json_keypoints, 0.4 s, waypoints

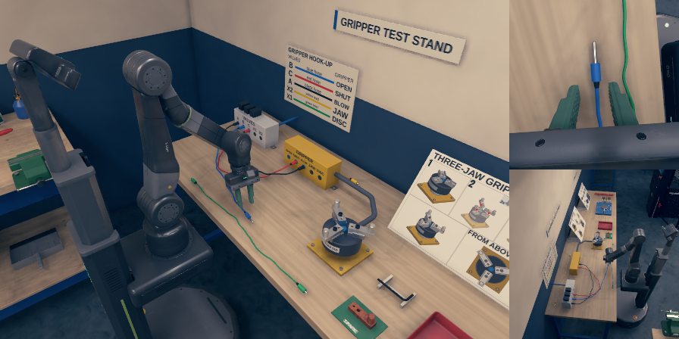R 329 -98 918, -2 -20 -98, -99 11 0, 34. Base. Camera -210 -913 1764, 47 66 -59, 81 -59 -2
{"arm": {"points": [332.3, -74.6, 1035.4, 355.9, -101.0, 917.7, 302.7, -95.2, 917.9]}, "base": [0.0, 0.0, 0.000]}

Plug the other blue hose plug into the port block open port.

{"arm": {"points": [326.2, -85.1, 1025.5, 349.2, -113.1, 908.0, 296.2, -105.7, 908.0]}, "base": [0.1, 0.0, 0.000]}
